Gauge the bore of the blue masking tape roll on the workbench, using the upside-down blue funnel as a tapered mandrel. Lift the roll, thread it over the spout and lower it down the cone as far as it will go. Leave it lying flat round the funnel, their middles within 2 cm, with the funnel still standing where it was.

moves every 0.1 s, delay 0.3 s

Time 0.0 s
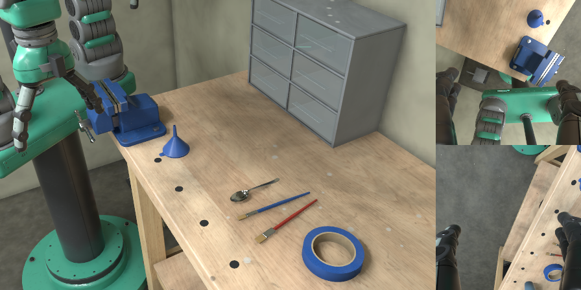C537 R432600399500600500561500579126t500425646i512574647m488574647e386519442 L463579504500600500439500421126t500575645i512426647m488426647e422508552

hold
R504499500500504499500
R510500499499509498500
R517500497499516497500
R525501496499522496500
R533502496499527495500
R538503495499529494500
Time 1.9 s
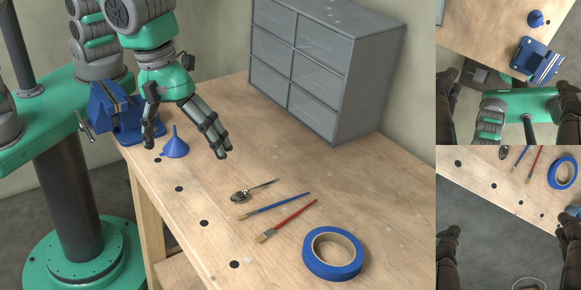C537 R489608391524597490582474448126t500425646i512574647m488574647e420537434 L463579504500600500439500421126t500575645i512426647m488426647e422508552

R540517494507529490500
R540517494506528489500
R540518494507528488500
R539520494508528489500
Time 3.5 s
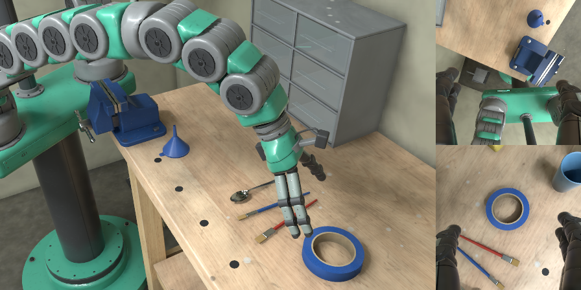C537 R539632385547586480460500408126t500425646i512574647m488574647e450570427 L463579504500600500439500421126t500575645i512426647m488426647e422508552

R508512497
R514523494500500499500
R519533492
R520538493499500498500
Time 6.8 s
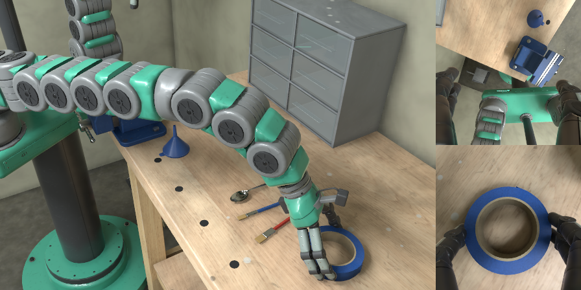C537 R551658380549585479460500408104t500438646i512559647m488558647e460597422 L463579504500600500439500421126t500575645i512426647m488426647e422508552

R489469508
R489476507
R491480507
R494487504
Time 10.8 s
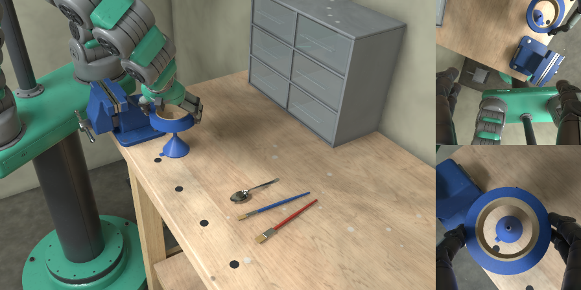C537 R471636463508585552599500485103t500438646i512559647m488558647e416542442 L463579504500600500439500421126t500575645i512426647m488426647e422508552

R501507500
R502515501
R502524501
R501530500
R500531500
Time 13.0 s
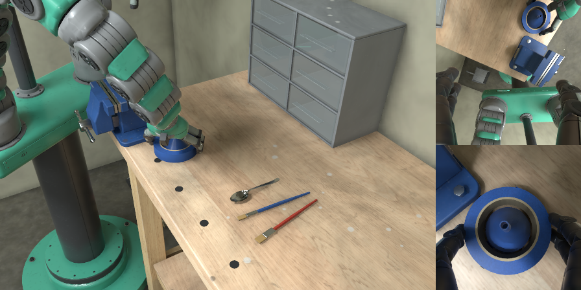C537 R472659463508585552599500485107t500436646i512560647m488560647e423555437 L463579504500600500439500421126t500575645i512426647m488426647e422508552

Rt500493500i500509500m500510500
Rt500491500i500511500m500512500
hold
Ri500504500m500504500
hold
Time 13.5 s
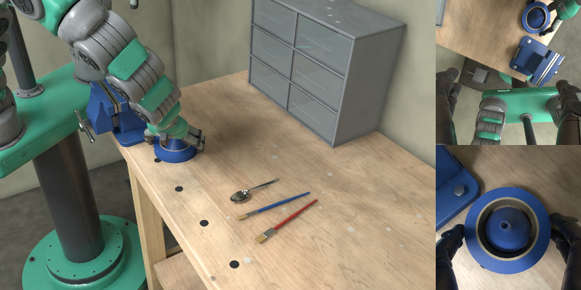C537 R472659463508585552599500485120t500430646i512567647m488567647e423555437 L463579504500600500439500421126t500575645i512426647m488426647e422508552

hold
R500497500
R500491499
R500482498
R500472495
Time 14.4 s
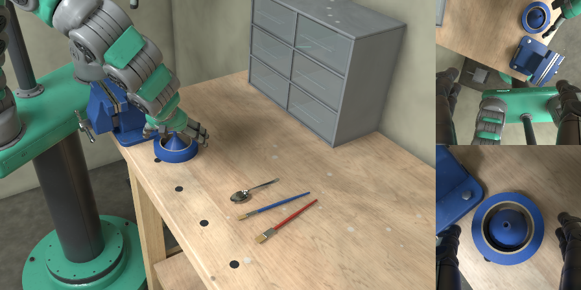C537 R472649462508585552599500485126t500425646i512574647m488574647e419548438 L463579504500600500439500421126t500575645i512426647m488426647e422508552

R497470480
R497479483
R498488489
R500495495
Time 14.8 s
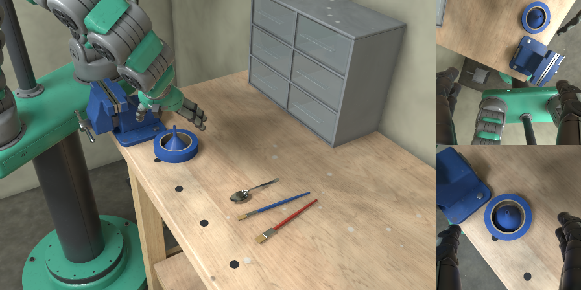C537 R471632453508585552599500485126t500425646i512574647m488574647e413541436 L463579504500600500439500421126t500575645i512426647m488426647e422508552

hold
hold
hold
hold
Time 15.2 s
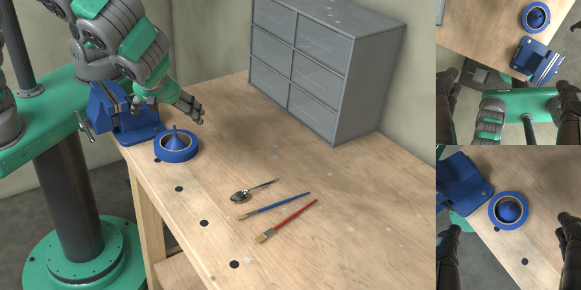C537 R470627449508585552599500485126t500425646i512574647m488574647e413540434 L463579504500600500439500421126t500575645i512426647m488426647e422508552

hold
hold
hold
hold
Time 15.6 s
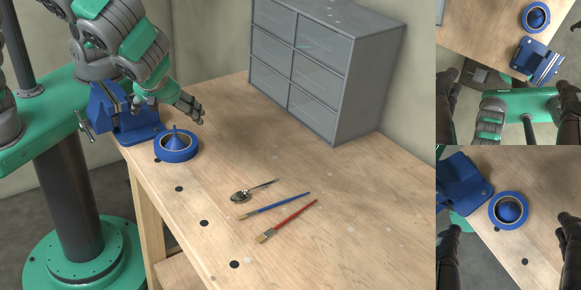C537 R470627450508585552599500485126t500425646i512574647m488574647e413540434 L463579504500600500439500421126t500575645i512426647m488426647e422508552

hold
hold
hold
hold
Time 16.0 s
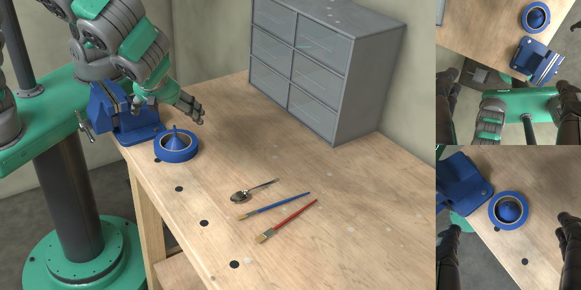C537 R470628450508585552599500485126t500425646i512574647m488574647e413540434 L463579504500600500439500421126t500575645i512426647m488426647e422508552

done
